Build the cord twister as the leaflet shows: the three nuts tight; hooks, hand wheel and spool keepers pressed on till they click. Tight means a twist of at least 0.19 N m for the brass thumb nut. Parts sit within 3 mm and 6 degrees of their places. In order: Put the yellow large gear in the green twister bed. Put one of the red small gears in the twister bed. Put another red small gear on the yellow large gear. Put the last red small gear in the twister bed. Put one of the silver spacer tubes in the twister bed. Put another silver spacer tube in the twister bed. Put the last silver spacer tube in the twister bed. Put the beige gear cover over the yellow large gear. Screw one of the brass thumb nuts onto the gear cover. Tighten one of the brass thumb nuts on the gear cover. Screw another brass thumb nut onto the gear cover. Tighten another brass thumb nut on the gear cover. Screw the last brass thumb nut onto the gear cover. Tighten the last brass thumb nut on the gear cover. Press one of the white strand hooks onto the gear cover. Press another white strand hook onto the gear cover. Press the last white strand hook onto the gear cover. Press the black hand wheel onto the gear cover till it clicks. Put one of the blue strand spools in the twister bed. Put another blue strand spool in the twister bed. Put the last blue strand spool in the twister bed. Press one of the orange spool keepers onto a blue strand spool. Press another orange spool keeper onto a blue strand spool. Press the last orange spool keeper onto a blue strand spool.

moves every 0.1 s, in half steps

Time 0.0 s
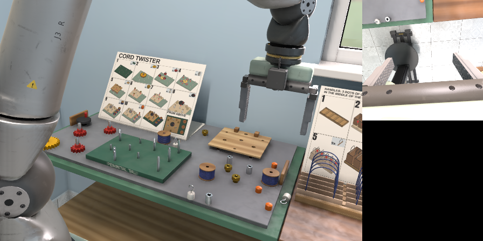C521 R546556400500600500589500455110e467471363

hold
B505500500
B515500500
B524500500
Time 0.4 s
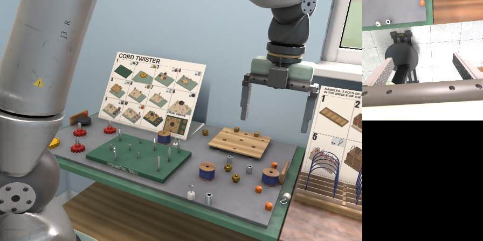C521 R548556404500600500589500455110e469471366

B523500500
B512500500
hold
hold
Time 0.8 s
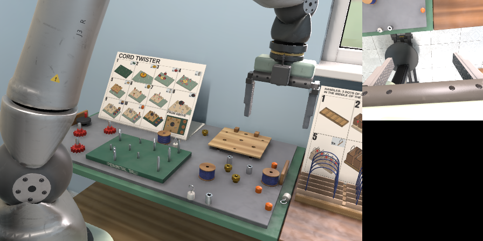C521 R550556408500600500589500455110e471471371

hold
hold
hold
R480504513500500500460
R455510527500500500460
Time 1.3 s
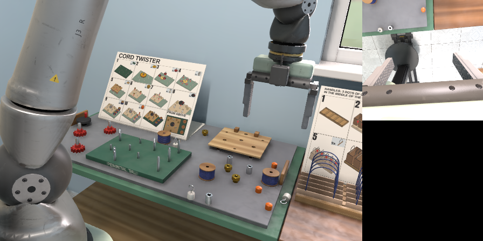C521 R548556409500600500589500455102e470471371

R432514542500500500460
R414520552500500500460
R406522557500500500468
R404522558
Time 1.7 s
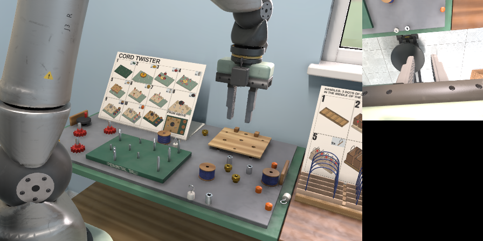C521 R530561419500600500589500455030e461469371

R406522557
R404520558
R404520558
R406522557
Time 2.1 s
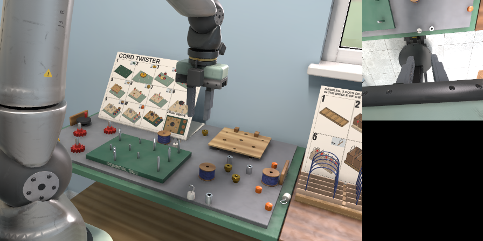C521 R509565432500600500589500455030e455468371

R404522558
R404522558
R406522557
R407522559
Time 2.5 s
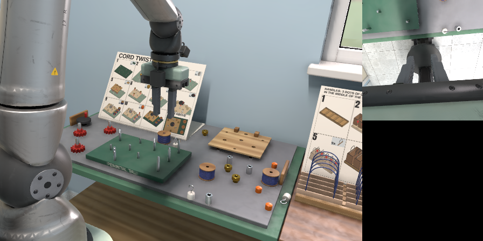C521 R487570445500600500589500455030e453468374

R405522560
R404522558
R404522558
R406522557
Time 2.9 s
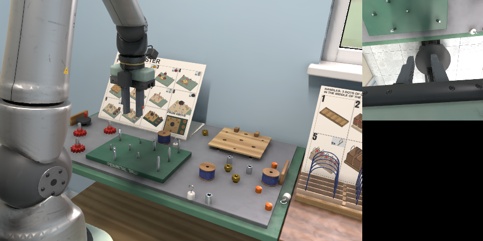C521 R465575458500600500589500455030e454469382

R407522559
R404522558
R404522558e502522561
R406520557
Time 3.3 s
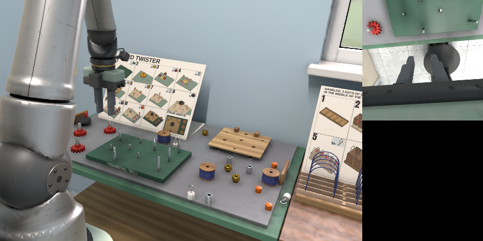C521 R444580471500600500589500455030e454474395

R407522559
R404522558
R404522558
R406522557
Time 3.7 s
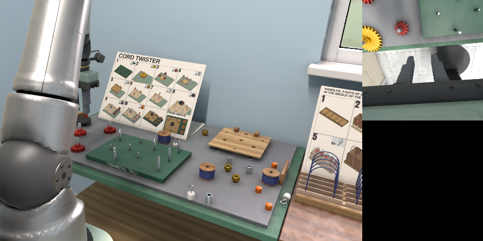C521 R422585484500600500589500455030e449481410

R406524557
R407528556
R407532556
R410540556
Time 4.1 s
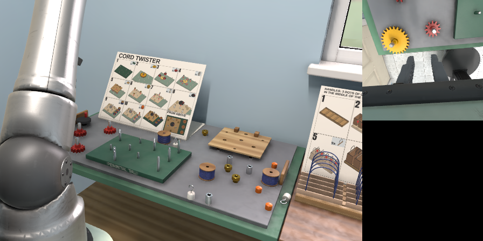C521 R401591496500600500589500455030e439492425

R419552551
R430562543
R454558528e473556539
R478548514
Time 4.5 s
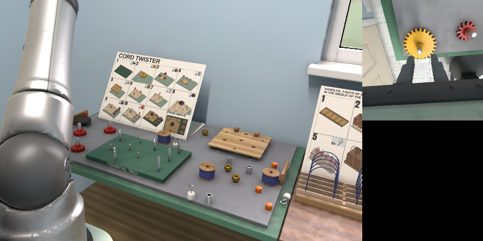C521 R386604505500600499589499455030e429507436

R496526505
R498508501
hold
hold
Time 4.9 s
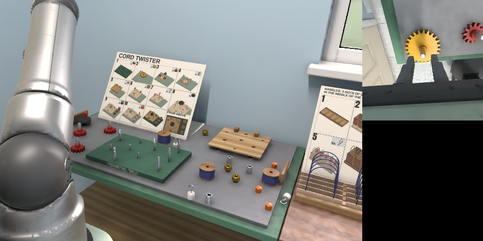C521 R385607506500600500589500455030e429509437

R499518498
R499536498
R499544498
R502542499
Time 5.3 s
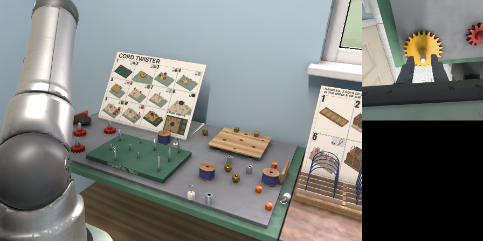C521 R385614506500600500589500455030e428512439

R502536499
R500524500
R500510500
hold
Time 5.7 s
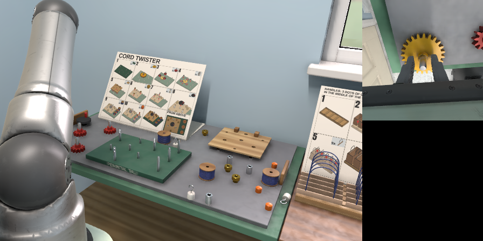C521 R385619506500600500589500455030e427514441

hold
R500500500500500500470
hold
hold
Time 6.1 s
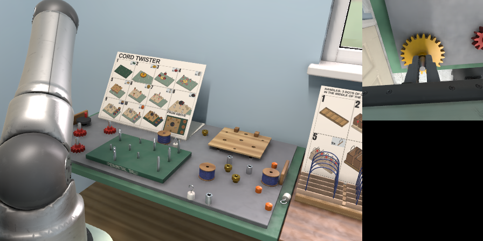C521 R385619506500600500589500455011e427514441

hold
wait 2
R500482500
R502458499
R506428498
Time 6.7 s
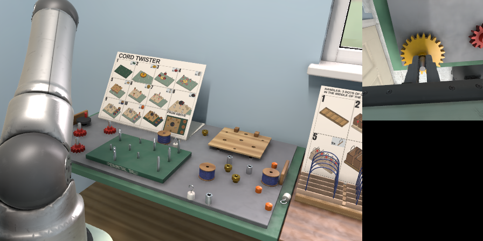C521 R385615506500600500589500455011e428512439

R518412498
R552426492500502500500
R586452485500504500500
R603478482500506500500
